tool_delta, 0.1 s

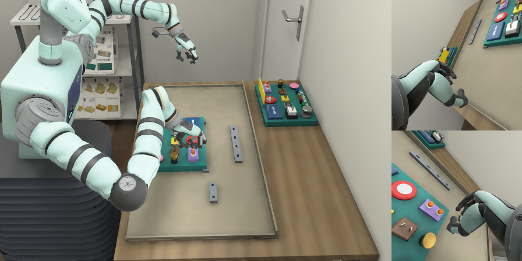R -21 778 971, 0 100 0, 100 0 -6, 8, tips 15 25 91, 15 55 92, 5 37 62. L -42 722 1440, 0 100 0, -86 0 51, 18, tips 14 -18 90, 14 -61 91, 6 -36 62. Base. Camera 1670, -1 59 81, 100 1 0

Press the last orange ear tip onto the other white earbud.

R452498486500500482523t498483503i498517503m500500499 L500500500500500500501t500500500i500500500m500501499 B500500500
